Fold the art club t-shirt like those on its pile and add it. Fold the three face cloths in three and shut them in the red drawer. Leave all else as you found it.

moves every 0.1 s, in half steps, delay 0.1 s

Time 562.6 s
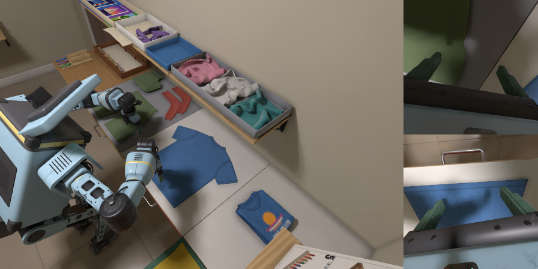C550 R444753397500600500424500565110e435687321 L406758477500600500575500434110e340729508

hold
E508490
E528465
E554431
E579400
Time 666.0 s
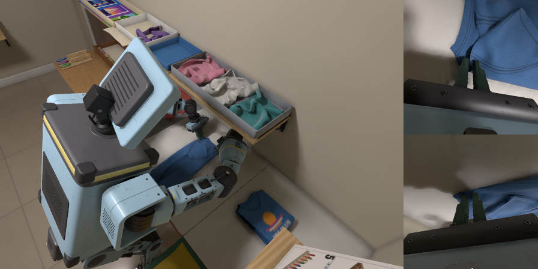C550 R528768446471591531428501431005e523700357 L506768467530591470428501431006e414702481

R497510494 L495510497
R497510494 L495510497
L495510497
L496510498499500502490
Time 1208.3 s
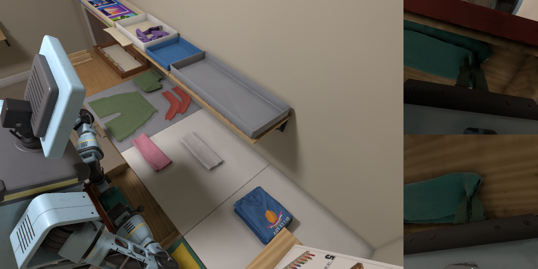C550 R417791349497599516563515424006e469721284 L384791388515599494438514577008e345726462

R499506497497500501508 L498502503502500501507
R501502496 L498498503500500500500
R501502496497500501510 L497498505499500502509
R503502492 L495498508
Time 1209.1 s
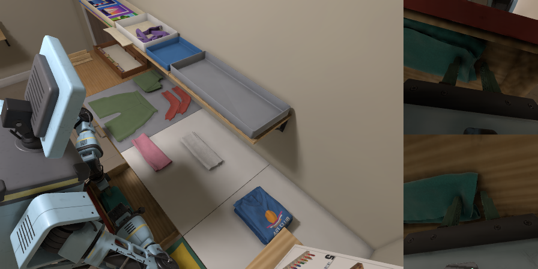C550 R418791346496599514563514424038e470720282 L382790391513599493438514577039e343725464

R509496489499498502504 L491496511499500502504
R507492490498498503500 L493492507498500503500
R507486493495500504500 L495486504497500505500
R508478495494500506500 L498478506496500507500
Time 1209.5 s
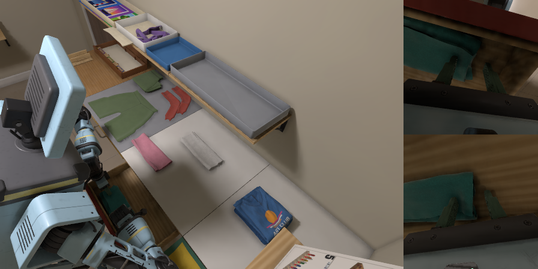C550 R419790344494599513563514424052e471717279 L380789393512599492437513577052e341723466

R508470495495500508500 L500472507494500506500
R507464500495500508500 L502466508494500506500
R507462504493498507495 L502462508493502507496
R505464510493498507500 L505462510493502507500
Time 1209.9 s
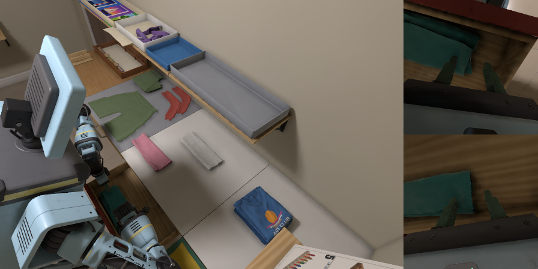C550 R421783343489599508563514423052e474712279 L380782394507599488437514576052e341718470

R506464516495500508500 L507464514493500507500
R506462520495500508500e518478524 L511464517493500507500
R507460526496500507500 L513462516493500507500
R509464527496500507500 L512464518494500506500
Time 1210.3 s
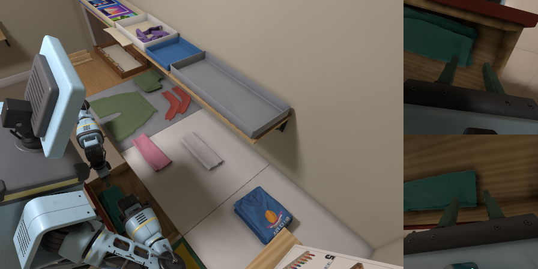C550 R423774347483598504562514423047e477707284 L382774397502598482437515576048e341711473

R508468524496500507500 L512468518494500506500
R506472520497500505500 L513474513
R503480517499500504500 L511480509498502503500
R502490508 L506488506
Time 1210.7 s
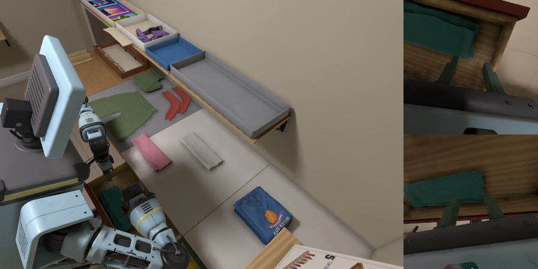C550 R424768352479598502562515423047e479705288 L384768401498598479436515576048e341707475

R501496503499500502500
hold
hold
hold
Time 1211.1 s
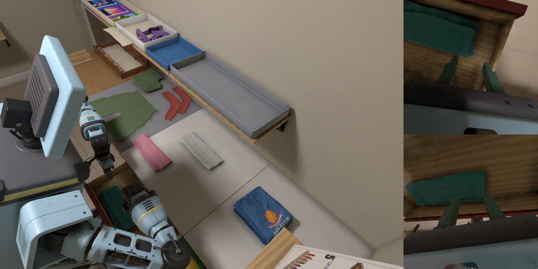C550 R424767353478597501562515423047e479705288 L385766401497598478437515576048e341706475

hold
L500502500
hold
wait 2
R503492514501500498500 L504490512501498498503
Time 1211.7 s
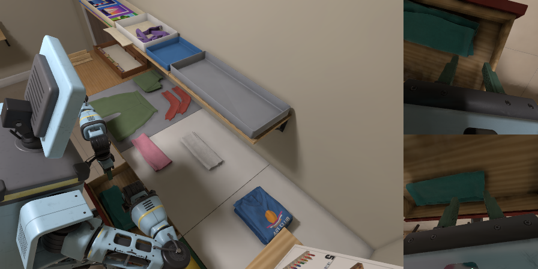C550 R424767353478597501562515423047e479705288 L385767401497598478437515576048e341706475

R505484529502500497500 L509480527501498498503
R511474545503500495500 L513472542502500497496
R516466556503500495500 L520466554505500496500
R519462565504500493500 L523462560506500494500
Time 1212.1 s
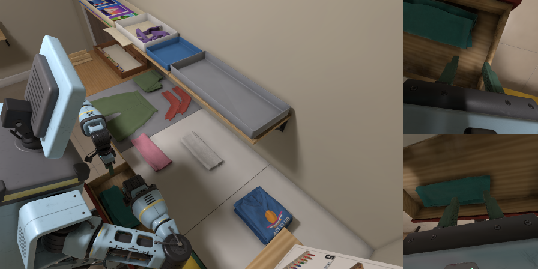C550 R426763360480598503562515423047e480704293 L387762408500598480436515576047e338703477

R522466569504500493500 L523466563506500494500
R523470570504500493500 L525472564506500494500
R523476570504500493500 L527478565506500494500e479468510
R526484570505500492500 L528486566506498494500e480472508
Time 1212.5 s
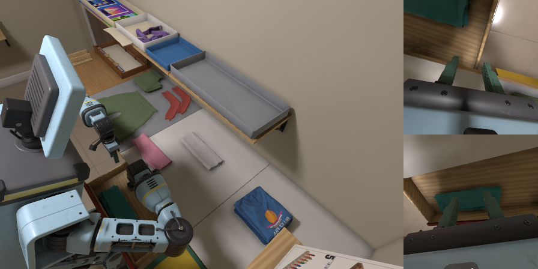C550 R431755375485599506563514423047e481702306 L392755422504599484437514576047e333695481

R529492569505500492500 L529494565506498494500
R532498569505500492500 L531498566507500493500
R534500568508502491500 L533498567508500491500
R534502568509502489500 L534500568508498491500
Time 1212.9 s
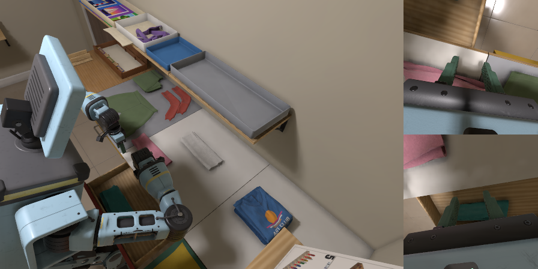C550 R437754390491599510563513424047e481700317 L399754436508599489437514577047e329691482

R533502570507500490500 L537502567508498491500
R535504571507500490500 L538506570511500490500
R537508572509502489500e491492542 L538508570511500490500
R536512569509502489500 L535512563508498491500e504496501
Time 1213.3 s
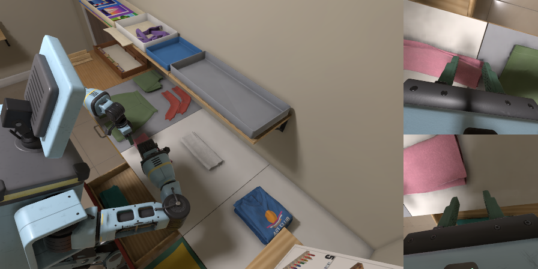C550 R445755405499599515564513424047e479699326 L407754451515599496438513577047e327690482

R535514563507500490500 L534512558507498493500
R530512553504500493500 L529510547506500494500
R521510538503500495500 L520510532505500496500
R511504519 L511504517
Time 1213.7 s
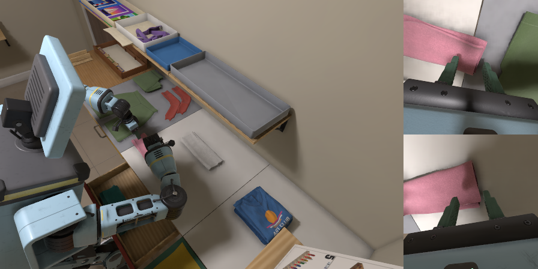C550 R452757418504598519564512424047e476699335 L414757463520598501438512577047e329690482

R504500505 L504500505501500498500
hold
hold
R500512500 L500514500
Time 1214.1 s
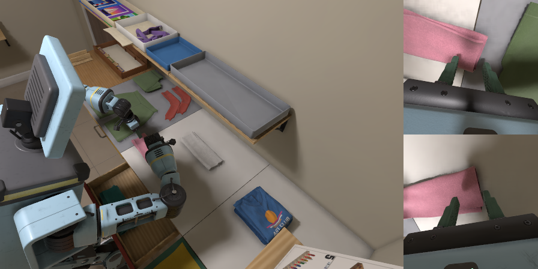C550 R453758420505598520564512424047e475699336 L415757464521598502438512577047e329690482

R499524502 L502526501
R499528502500502500500 L503530502501500498500
R501528503 L503526502
R501528503 L503528499
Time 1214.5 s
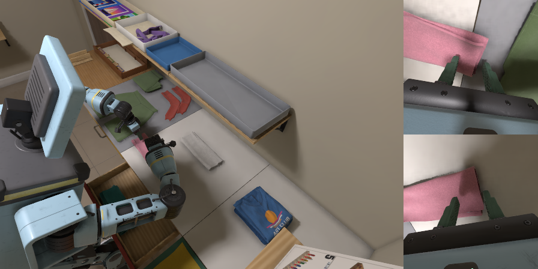C550 R453762420506598520564512424047e474701336 L415762465521598502438512577047e330692482

R501524503 L504526498
R499514502503500499500 L503516499
L500506500
R500500500500500500500
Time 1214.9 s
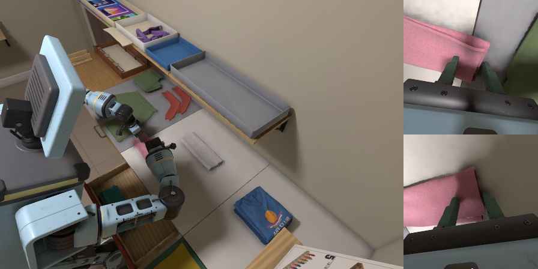C550 R453767421506598521564513424047e473703336 L416766464521598502438512577047e331695481

hold
hold
hold
R500502500 L500502500
R500506500 L502504501
